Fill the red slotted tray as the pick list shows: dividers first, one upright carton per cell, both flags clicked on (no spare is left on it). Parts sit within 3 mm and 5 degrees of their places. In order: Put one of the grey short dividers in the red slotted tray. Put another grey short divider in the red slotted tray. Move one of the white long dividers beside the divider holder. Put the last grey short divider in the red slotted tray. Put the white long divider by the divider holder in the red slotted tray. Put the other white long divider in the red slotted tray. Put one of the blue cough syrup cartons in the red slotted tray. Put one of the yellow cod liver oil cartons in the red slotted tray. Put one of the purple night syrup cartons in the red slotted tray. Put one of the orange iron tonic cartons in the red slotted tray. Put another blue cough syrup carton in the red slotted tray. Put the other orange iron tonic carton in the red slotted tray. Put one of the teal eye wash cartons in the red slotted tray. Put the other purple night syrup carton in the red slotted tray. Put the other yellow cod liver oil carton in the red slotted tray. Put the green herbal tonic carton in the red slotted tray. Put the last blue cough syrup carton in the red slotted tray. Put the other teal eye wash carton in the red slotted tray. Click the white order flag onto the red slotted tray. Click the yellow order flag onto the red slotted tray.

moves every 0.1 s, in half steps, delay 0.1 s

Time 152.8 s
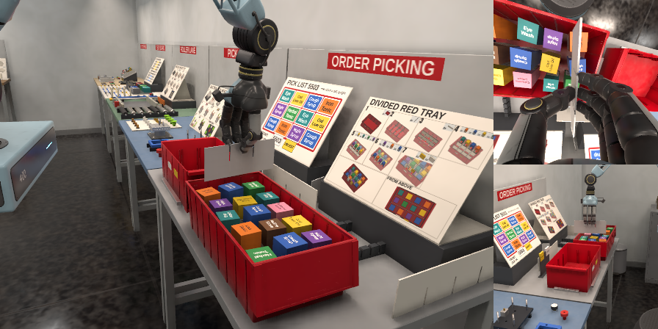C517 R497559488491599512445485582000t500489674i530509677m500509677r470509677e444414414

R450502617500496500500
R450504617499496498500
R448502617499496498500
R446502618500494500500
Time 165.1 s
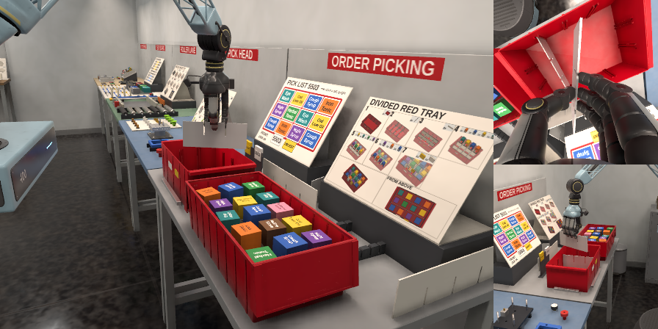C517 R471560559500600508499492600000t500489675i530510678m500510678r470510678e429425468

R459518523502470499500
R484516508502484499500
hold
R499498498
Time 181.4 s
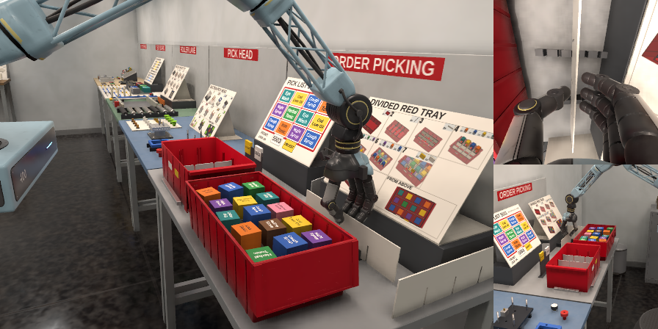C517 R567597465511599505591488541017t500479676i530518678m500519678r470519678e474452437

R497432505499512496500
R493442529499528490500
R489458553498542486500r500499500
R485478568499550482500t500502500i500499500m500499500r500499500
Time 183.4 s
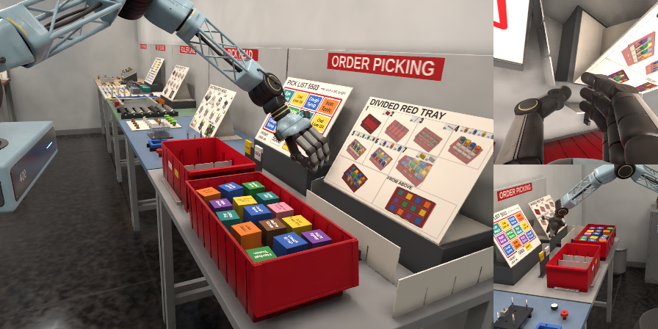C517 R555584526558578479543449426015t500480675i530518678m500518678r470518678e424465506

R493550545
R498534517
R501518502
hold
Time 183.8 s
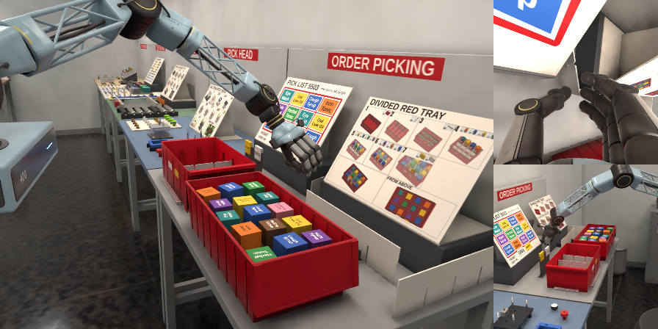C517 R553593536559578479542448426015t500480675i530518678m500518678r470518678e424476511

hold
hold
hold
hold
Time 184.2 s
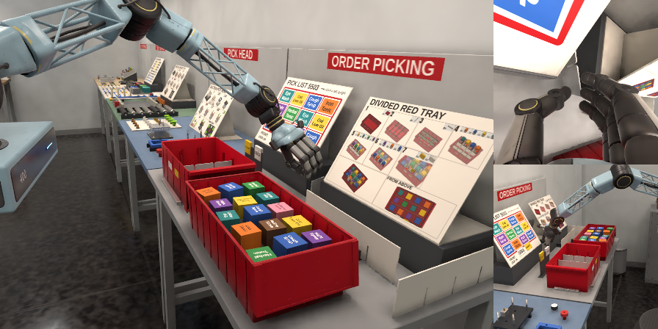C517 R553594536559578479542448426015t500480675i530518678m500518678r470518678e424477511

R504498491501500496500t500499500i500501500m500501500
R509496481502500493500t500498500i500502500m500502500r500501500
R512496476502502491500
R513496478502502491500
R510502485502502493500
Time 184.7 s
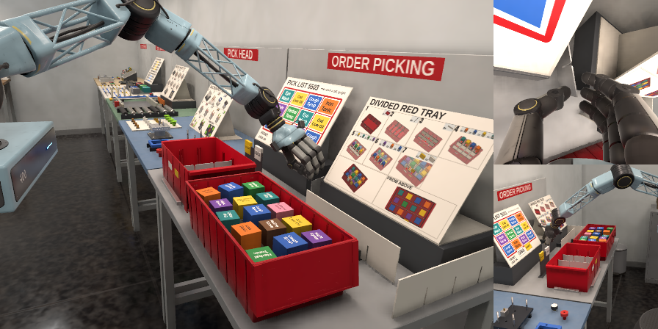C517 R555594533562575480539447425018t500478675i530519678m500519678r470519678e422477512

R510504491
R507508496501500498500
R506512500499500498500
R503514503
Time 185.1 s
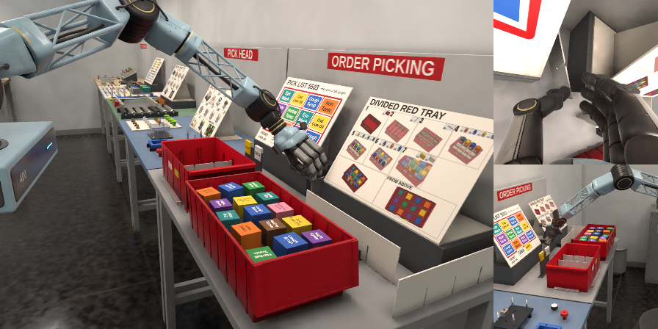C517 R557594531564574480538447424019t500478675i530520678m500520678r470519678e422479513

R503514503
R505514503
R505514505
R506514507
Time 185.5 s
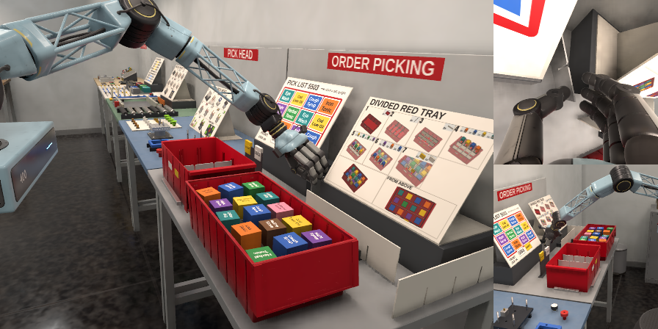C517 R558598532564574480537446424019t500478675i530520678m500520678r470519678e423483514

R505514505
R505512505
R505512505
R503514505
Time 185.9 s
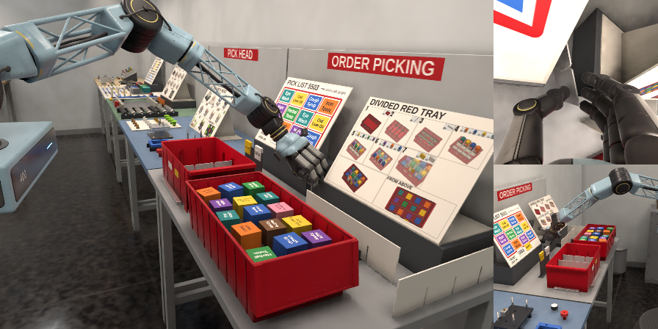C517 R559600533564574480537446424019t500478675i530520678m500520678r470519678e424485514

R503514503
R503512503
R503510503
R502506501
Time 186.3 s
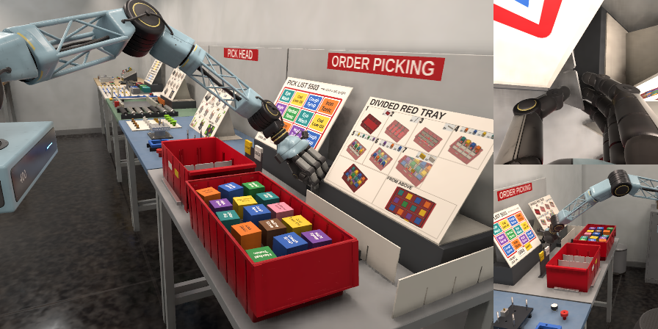C517 R560603534565574480537446424019t500478675i530520678m500520678r470519678e425488514

hold
hold
R499500498t500503500i500497500m500497500r500498500
Rt500504500i500495500m500496500r500496500
Rm500496500
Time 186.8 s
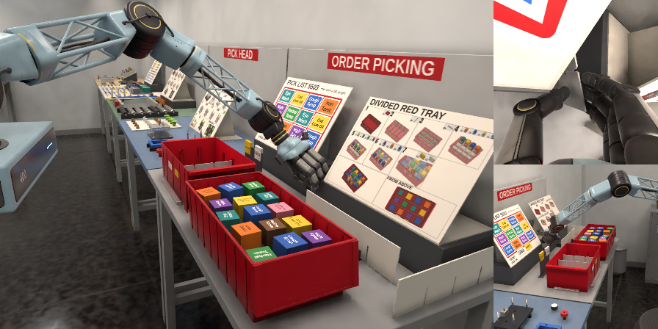C517 R560603534565574480537446424018t500478675i530519678m500519678r470519678e425488514

Rt500504500i500495500m500495500r500496500
Rt500504500i500495500m500495500r500496500
Rt500504500i500495500m500495500r500496500
Rt500504500i500495500m500495500r500496500
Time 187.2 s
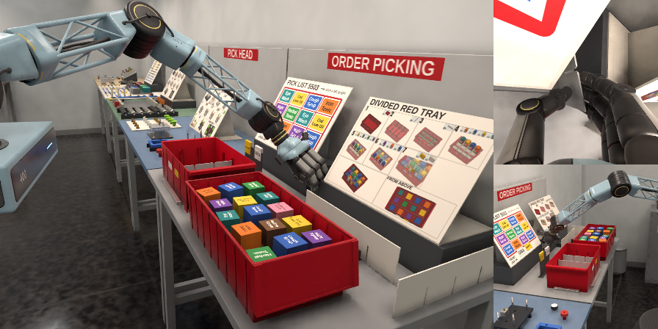C517 R560604534565574480537446424007t500483675i530513678m500513678r470514678e425488514

Rt500499500i500495500m500495500r500496500
R497500497502500501500t500503499i500498499m500498499r500499500
R492500492505500505500t500513494i500494497m500494497r500495497
R484498486508500508500t500522489i500491495m500491495r500491495
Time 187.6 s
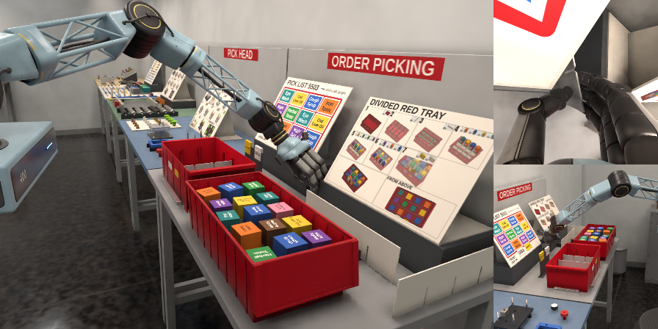C517 R559604534564574480538447424003t500484676i530509678m500510678r470512678e426487513

R478496481511500510500t500523488i500489495m500490495r500489495
R473496478513500509500t500520490i500489495m500490496
R470498479513500511500
R469498477514498513500
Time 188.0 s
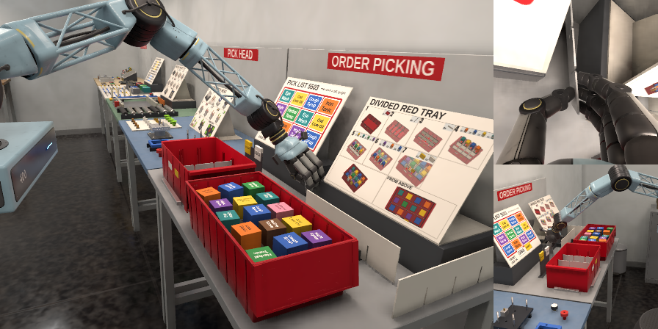C517 R555604531560579486541456420000t500488674i530508677m500509677r470510676e427476509

R469496475514498513500
R469496475514500513500
R470498479516500512500
R470500481516500512500
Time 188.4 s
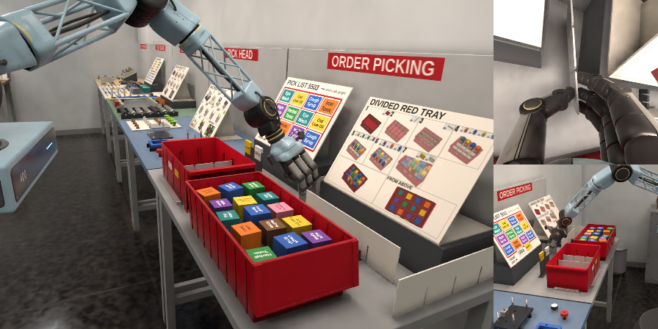C517 R548603526553585494544467417000t500488674i530507677m500509677r470510677e432465501

R471500477516500512500
R470498479514500513500
R474498480513500511500
R476500481511500510500
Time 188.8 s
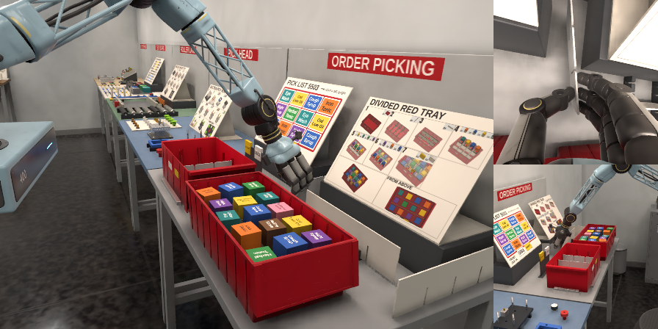C517 R543603523548588502546477414000t500488674i530507677m500509677r470510677e437457494

R481502484510500508500
R485500490508498506500
hold
hold
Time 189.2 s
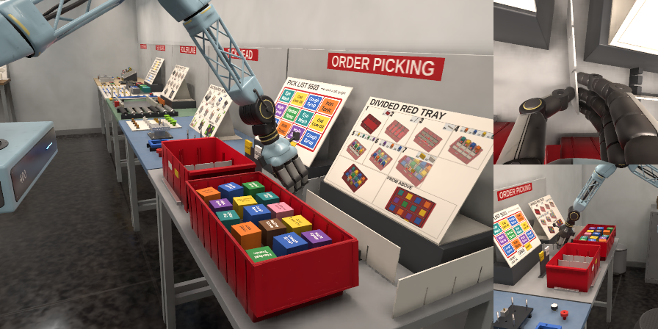C517 R538603520543590509547486413000t500488674i530507677m500509677r470510677e442451485

hold
hold
hold
hold
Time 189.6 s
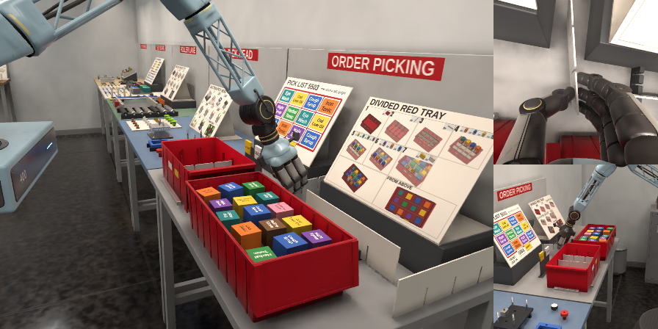C517 R538603520543590510548486413000t500488674i530507677m500509677r470510677e442451485

Rt500510496i500494498m500495498r500495498
Rt500499500i500499500m500499500r500499500
Ri500501500m500501500r500501500
hold
